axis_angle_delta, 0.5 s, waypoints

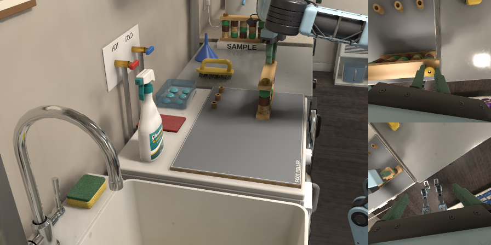R 428 -56 1173, 0 0 -100, 0 -100 0, 110. L 488 152 1006, 1 0 -100, 4 -100 0, 24. Base. Camera -92 1441 1509, 53 -69 -48, -80 -59 -3

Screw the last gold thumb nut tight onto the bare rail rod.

right position: 0.0 0.0 0.0
left position: 0.0 0.0 -0.1; rotation: 0.00 0.00 -1.00 48.7; gripper: 1.8
base: 0.0 0.0 0.0
